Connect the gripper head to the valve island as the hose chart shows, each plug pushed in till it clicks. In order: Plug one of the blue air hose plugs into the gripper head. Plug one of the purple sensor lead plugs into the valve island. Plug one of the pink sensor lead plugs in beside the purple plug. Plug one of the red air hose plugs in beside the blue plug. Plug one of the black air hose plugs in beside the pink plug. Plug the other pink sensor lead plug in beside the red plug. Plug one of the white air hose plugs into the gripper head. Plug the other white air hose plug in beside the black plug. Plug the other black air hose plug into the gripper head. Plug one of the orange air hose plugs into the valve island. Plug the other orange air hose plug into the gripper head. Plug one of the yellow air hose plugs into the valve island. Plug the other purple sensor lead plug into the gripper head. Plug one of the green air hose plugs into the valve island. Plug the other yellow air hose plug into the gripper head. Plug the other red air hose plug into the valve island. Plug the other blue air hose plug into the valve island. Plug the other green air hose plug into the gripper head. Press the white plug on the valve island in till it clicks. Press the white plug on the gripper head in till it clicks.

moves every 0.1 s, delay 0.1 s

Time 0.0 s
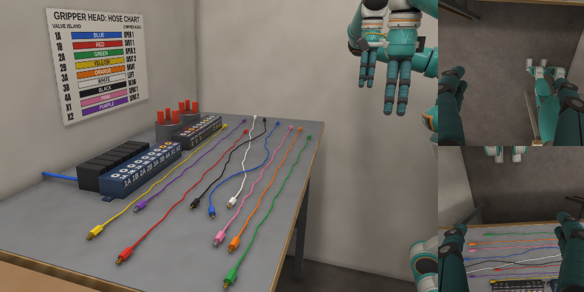C519 R615536518500600501464501407126t500425646i512574647m488574647e634511582 L592535430500600500536500593126t500575645i512426647m488426647e625512373

hold
R501496500 L501496500
R501487499500500501500e505486499 L501488500500500501500e504488499
R502478499501500502500e508476498 L502479499e509475498
R502471499e510473496 L503472500501500502500e514463498
R502474500e510476496 L502474500e519456499
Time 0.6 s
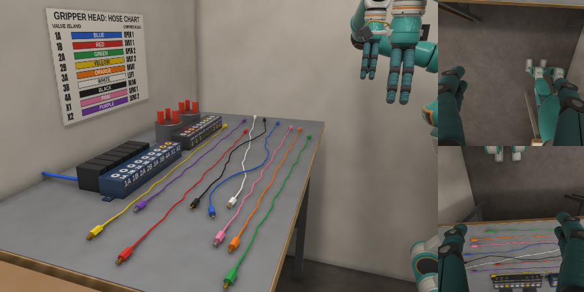C519 R616527518498600502464501407126t500425646i512574647m488574647e636502581 L593527430499600501536500593126t500575645i512426647m488426647e629502373

R501477500500500501500e512477497 L501476501e525448500
R500481500e513480496 L501480501e531441504
R500482500e514481495 L500481500e534437509
R499487501500500499500e516485495 L499486500500500499500e531438515
R497496502499500498500e516490496 L497495502500500498500e523445520
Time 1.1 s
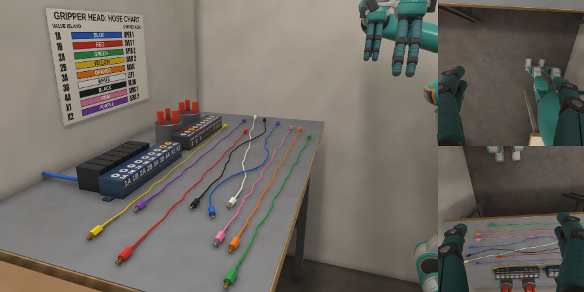C519 R616516518498600502464501407126t500425646i512574647m488574647e642492579 L593515430498600500536500593126t500575645i512426647m488426647e642476375

R495503502499500498500 L496503503500500498500
R496506501 L497506502
L498503500
hold
hold
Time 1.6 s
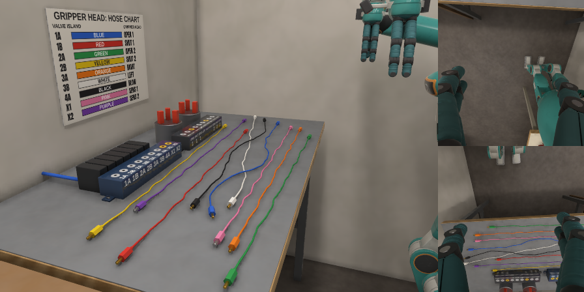C519 R614517518500600501464501407126t500425646i512574647m488574647e646491578 L591516430501600500536500593126t500575645i512426647m488426647e647461381

R502498500500500500500 B501501500
B506504500
B513509500
B521514500
B528519500
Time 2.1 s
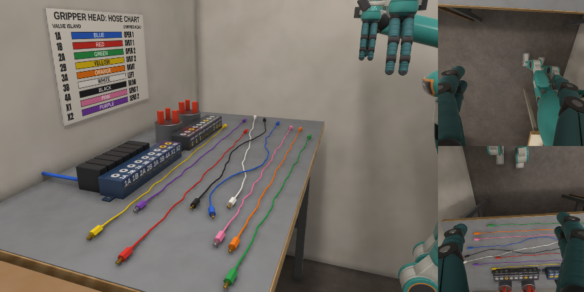C519 R611516517500600501464501407126t500425646i512574647m488574647e643490577 L588516430500600500536500593126t500575645i512426647m488426647e644462380

R498500500 B535524500
B540528501
B545531501
B549533500
B551534500
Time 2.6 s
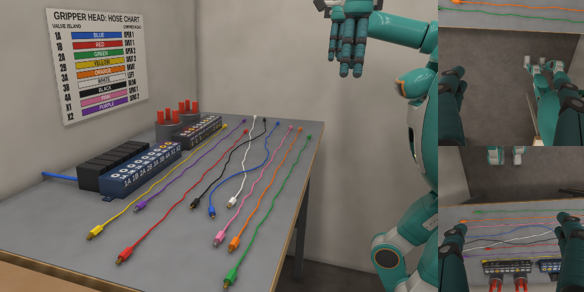C519 R586516511500600501464501407126t500425646i512574647m488574647e620490572 L563516423500600500535500594126t500575645i512426647m488426647e621462374

B553536500
B553536501
B552536501
B550534500
B547532500
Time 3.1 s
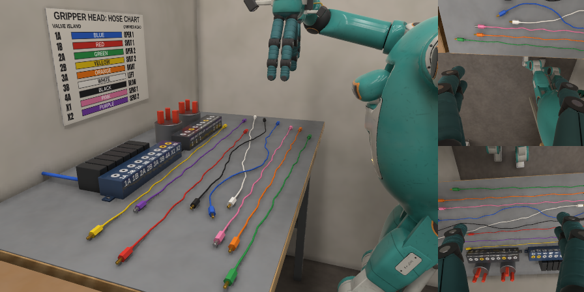C519 R551517503500600501464501407126t500425646i512574647m488574647e586490564 L528516415500600500535500594126t500575645i512426647m488426647e588462366

B543529500
B538526500
B531521500
B525517501
B518512501
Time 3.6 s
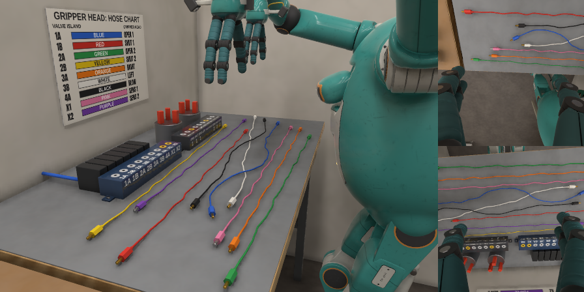C519 R526517497501600501464501407126t500425646i512574647m488574647e559490558 L503516409500600500535500594126t500575645i512426647m488426647e561462360

B510507500
hold
hold
B500500500
hold
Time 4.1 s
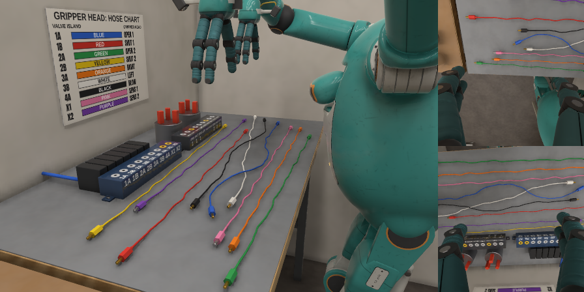C519 R523516496500600501464501407126t500425646i512574647m488574647e553490556 L500516408500600500535500594126t500575645i512426647m488426647e555462359

hold
hold
hold
hold
hold
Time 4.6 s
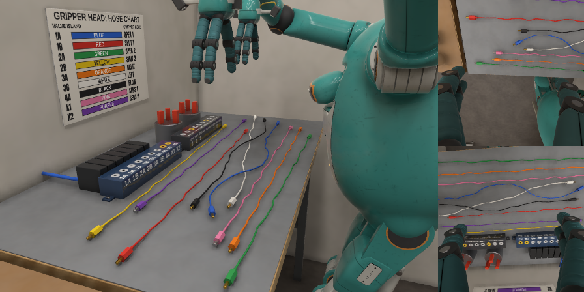C519 R522516496500600501464501407126t500425646i512574647m488574647e553490556 L499516408500600500535500594126t500575645i512426647m488426647e555462359

hold
hold
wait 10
L500501501
L500501503502498499500
L501502507505496499500
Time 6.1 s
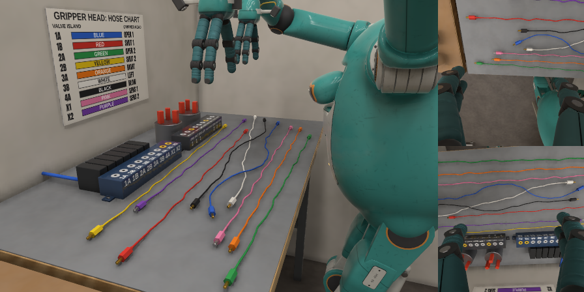C519 R522516496500600501464501407126t500425646i512574647m488574647e553490556 L499516409500600500535500594126t500575645i512426647m488426647e555462359

L502504511508494499500e501504496
L502505515511492498500e501504495
L502504519514489496500e500506494
L502503523517486495500e501507493
L502503527519483493500e500508493
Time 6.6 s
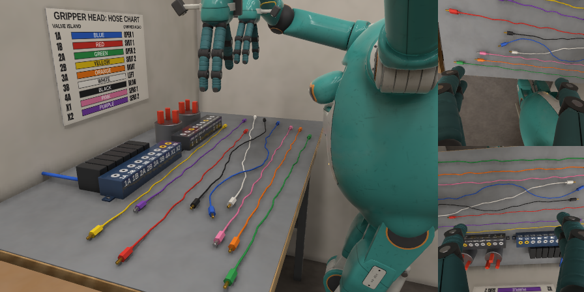C519 R522516496500600501464501407126t500425646i512574647m488574647e553490556 L500518417503598520519479596126t500575645i512426647m488426647e555464356

L501499530522480491500e501510491
L500495532524478488500e500511491
L497492533526475485500e498514490
L493487534527473482500e499515489
L489483532528471478500e498515490
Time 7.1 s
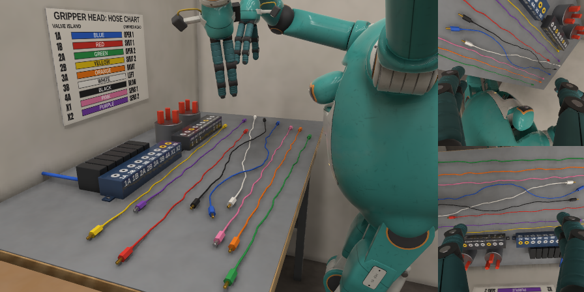C519 R522516496500600501464501407126t500425646i512574647m488574647e553490556 L500515435505578562472441576126t500575645i512426647m488426647e555470352

L484481528529469474500e497518490
L478478524530467470500
L472480518530466464500
L466483511531466460500e494519492
L461490504531466456500e493522492
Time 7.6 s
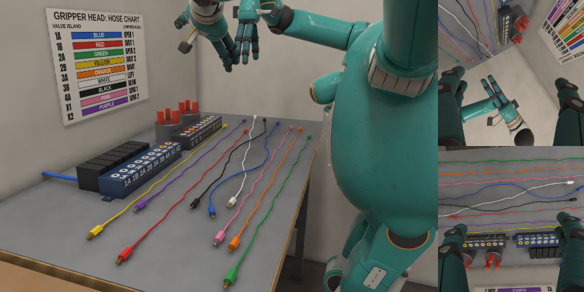C519 R522516496500600501464501407126t500425646i512574647m488574647e553490556 L489505448490539591416448513126t500575645i512426647m488426647e554477348

L457501497530466452500e492522493
L456515491529467448500e491521495
L458528488529467446500e489521496
L465541487527467444500
L475539494527471445500
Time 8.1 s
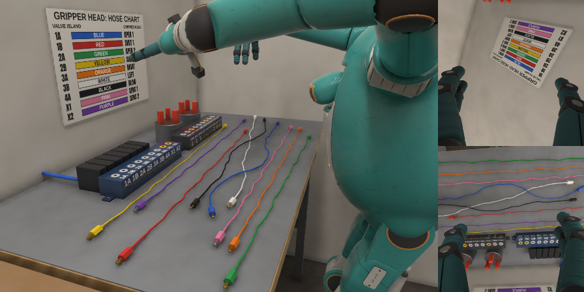C519 R522516496500600501464501407126t500425646i512574647m488574647e553490556 L464511445447515583435555448126t500575645i512426647m488426647e548491345

L484530504528475449500e482523502
L492525512527478451500e480521508
L494527510520478455500e480516509
L496533503511478460500e481513510
L502533500506480463500e484509509
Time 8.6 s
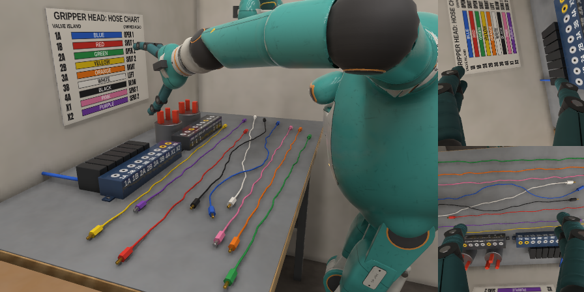C519 R522517496500600501464501407126t500425646i512574647m488574647e553490556 L458528447435535567523594474126t500575645i512426647m488426647e539500347

L511536501503482463500e483509511
L519533503500484465500e482506514
L527531505497486466500e482505514
L533528505494488467500e482505515
L536522503492490470500e483503515
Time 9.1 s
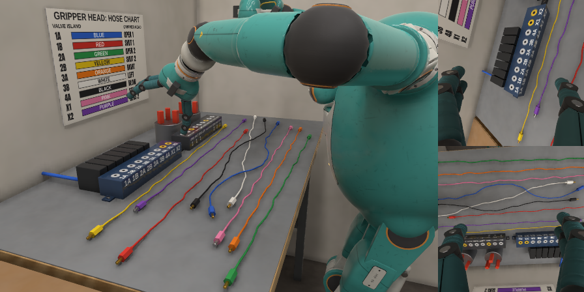C519 R522516496500600501464501407126t500425646i512574647m488574647e553490556 L466547447451573549582557497126t500575645i512426647m488426647e530504354

L537516500491492473500e485502515
L524515488487498481500e489500511
L503510474484506491500e495497506
L494510467483511495500e498497503
L493508468485512496500e499497502
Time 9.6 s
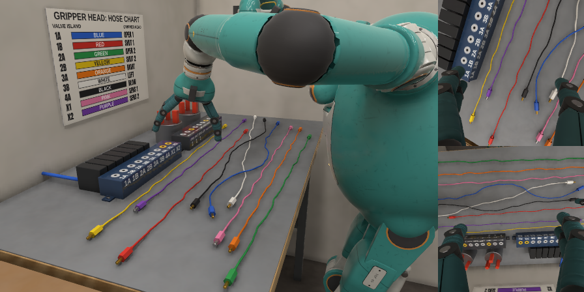C519 R522516496500600501464501407126t500425646i512574647m488574647e553490556 L480556442482595527598519497126t500575645i512426647m488426647e524504360

L495507471487511496500
L497505474489509495500
L498502477491508496500
L499501480493507496500
L500501484494506496500
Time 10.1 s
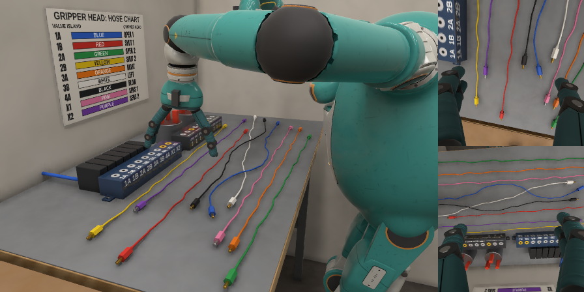C519 R522516496500600501464501407126t500425646i512574647m488574647e553490556 L478560426494600507596508475126t500575645i512426647m488426647e524503360

L500501489495505497500
L500501492497503498500
L500500495498502499500
hold
hold
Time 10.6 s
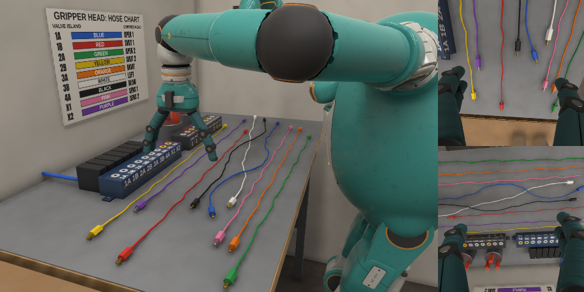C519 R522516496500600501464501407126t500425646i512574647m488574647e553490556 L479560420500600500594500467126t500575645i512426647m488426647e523503360

hold
R502503505500502500500t500507500i500493500m500493500e503497508 L496504502t500492500i500508500m500508500
R504507513500505500500t500512500i500488500m500488500e509492517 L489510504500501500500t500488500i500512500m500512500
R508513525500509500500t500511500i500489500m500489500e518489531 L479519509500503499500t500489500i500511500m500511500
R513518536500513500500t500509499i500490499m500490499e529484541 L469526513500504500500t500491499i500511499m500511499e482515521
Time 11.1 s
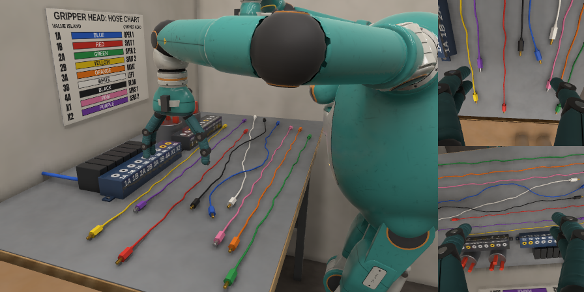C519 R523519500500600501459501409113t500434646i512564647m488564647e555488560 L475563421500600500594500465113t500566646i512436647m488436647e522505362

R517526547499518500500t500507500i500489500m500489500e538488548 L464536515500505500500t500493500i500511500m500511500
R519528553499520500500t500506500i500489500m500489500e541500550 L462537516501505501500t500494500i500511500m500511500
R520531556499521500500t500506500i500488500m500488500e542512547 L468534513501504501500t500494500i500512500m500512500
R520533556500521499500t500507500i500489497m500489497 L477528509500503501500t500493499i500512496m500512496
R521531556500521500500t500507499i500489492m500489492 L487516505t500493500i500512492m500512492
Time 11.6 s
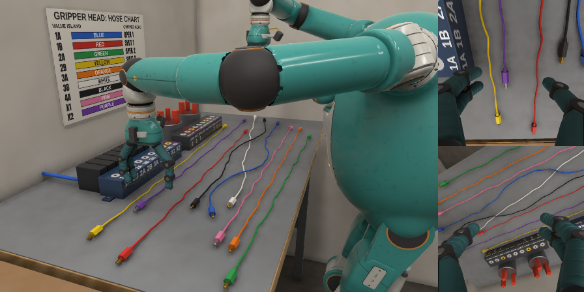C519 R533534527500600500430500429086t500445646i512548647m488548647e575487585 L458581428501600500591499458085t500555646i512452647m488452647e512516376

R521533557500522500500t500508499i500487486m500487486 L496511502t500492500i500513485m500513485
R521532557500522500500t500509497i500488487m500488487 Lt500491497i500511487m500511487
R521532556500521499500t500509494i500489492m500489492 Lt500491493i500510492m500510492
R520532556500521499500t500509491i500490497m500490497 Lt500491490i500510498m500510498
R520532556501521500500t500513487i500490499m500490499 Lt500487487i500512500m500512500
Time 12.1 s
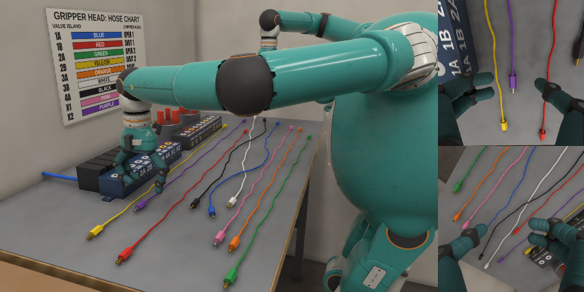C519 R546553561501600499406500466050t500460640i512527631m488527631e608495603 L456585429500600500590500457050t500540639i512473631m488473631e510518380

R520532556501521500500t500511490i500494499m500494499 Lt500489490i500505500m500505500
R521532556500521500500t500508494i500494500m500494500 L500500500t500492494i500506499m500506499
R521532557500521500500t500505498i500496500m500496500 Lt500494498
R520531557501521501500t500505500 Lt500495500i500503500m500503500
R519531553501520501500t500506500 Lt500493500
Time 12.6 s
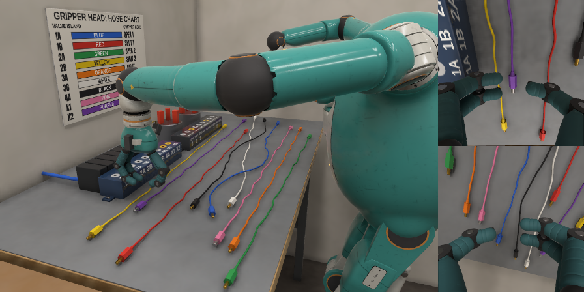C519 R556569589500600499400500502029t500472629i512519631m488519631e626497605 L456585429500600500590500457028t500527629i512482630m488482630e510518380

R518530549501519500500t500507500 Lt500496500i500501500m500501500
R514525538501514500500 Lt500493498i500505498m500505498
R510521527500510500500t500501499i500498499m500498499 Lt500499500i500501500m500501500
R505514515500506500500t500503498i500496498m500496498 Lt500495498i500503498m500503498
R502508505t500500499i500499500m500499500 Lt500499501i500497501m500497501
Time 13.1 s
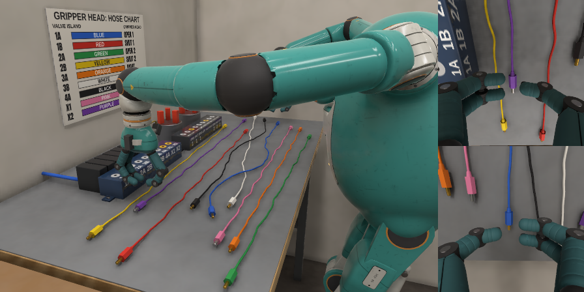C519 R564584610500600499405501530020t500480629i512517630m488517630e634499605 L456585429500600500590500457018t500520628i512485630m488485630e510518380

R500503501t500503499i500498499m500498499
Rt500501501i500502501m500502501
hold
hold
R500505498500501500500 L500505497500499500500
R501512497 L499511495500497500500
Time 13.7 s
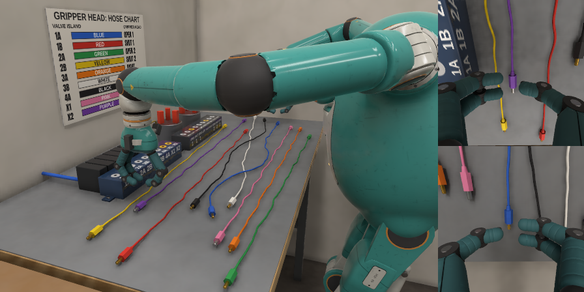C519 R564585611500600500405500530019t500481629i512517631m488517631e634499605 L455585429500600500590500457020t500519629i512482631m488482631e511519379

R501518496500502500500 L499518492500494500500
R501521496 L499521492500493500500
R501520497501502500500 L500520493
R500517498e495504501 L500516497500498500500
R500510500 L500510499
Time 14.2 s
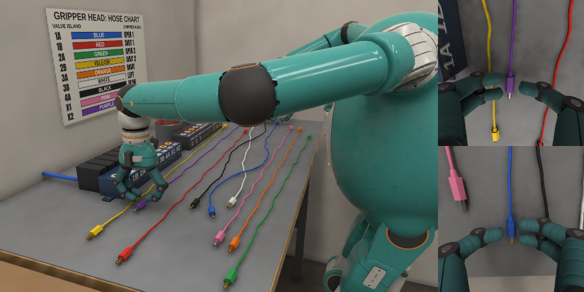C519 R565595609500600500406500534019t500481629i512518631m488518631e632503606 L455595425500600500594500465020t500519629i512482631m488482631e511523379

R500505500 L500506500
R500502500
L500501500
hold
hold
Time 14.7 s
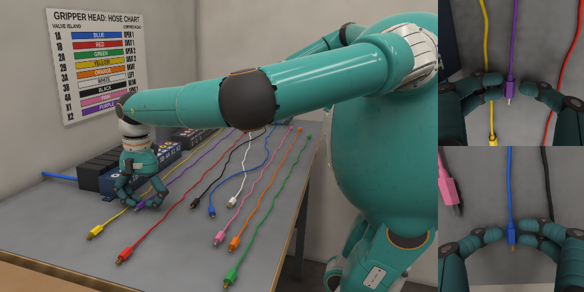C519 R565597609500600501406500534019t500481629i512518631m488518631e631503606 L455597425500600500594500465020t500519629i512482631m488482631e511524379

Rt500504500i500496500m500496500 Lt500495500i500504500m500504500
Rt500505500i500495500m500495500 Li500505500m500505500
Ri500495500m500495500 Lt500495500i500505500m500505500
Rt500503500i500495500m500495500 Lt500497500i500505500m500505500
Rt500501499i500498499m500498499 Lt500502500i500505500m500501500
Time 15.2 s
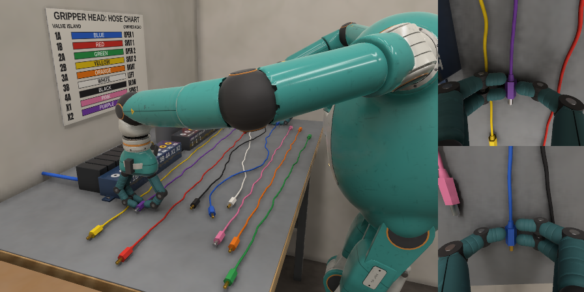C519 R565597609500600501406500534012t500485629i512514631m488514631e631503606 L455597425500600500594500465011t500514629i512486631m488486631e511524379

Rt500508495i500493496m500493496 Lt500499499i500502499m500502499
Rt500514490i500489492m500488492 Lt500498498m500502498
Rt500515490i500488493m500488493 Lt500496498i500501499m500503499
R500500500t500514491i500489494m500487493
Ri500490495m500486493 Li500502499
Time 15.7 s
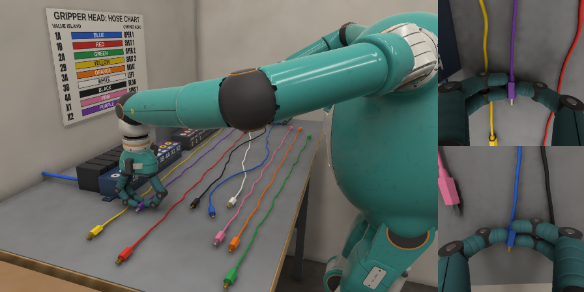C519 R565597609500600501406500534005t500488628i512508628m488512629e631503606 L455597425500600500594500465009t500514629i512488630m488488630e511524379

R499499500t500515490i500490495 L500499500t500497499i500503499m500503499
R499495500499500501500m500485493 L500494501t500496499
R498489498498500501500 L500488502502500499500t500496498i500504498m500504498
R492482493495502503500t500516489i500491495m500484492 L501482507508499498500t500495498i500505498
R484478487491503505500 L502477514515498496500t500494497i500505497m500505498
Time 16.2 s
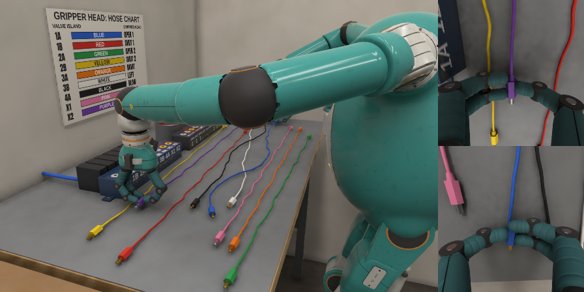C519 R563592607498600497406499535003t500488629i512505628m488512630e632502606 L455592427501600505594500466008t500513629i512488631m488488630e512522378

R474476479484505509500 L503474523524496494500i500506497
R465476471478507512500 L504473532533495491500t500493496m500506498
R458476466474509514500 L506474538540494489500i500507497
R455477462472509515500 L506474542543494489500t500492495i500507496m500506497e509524494
R454478461472509516500 L505476542542493490500m500507497e510530497
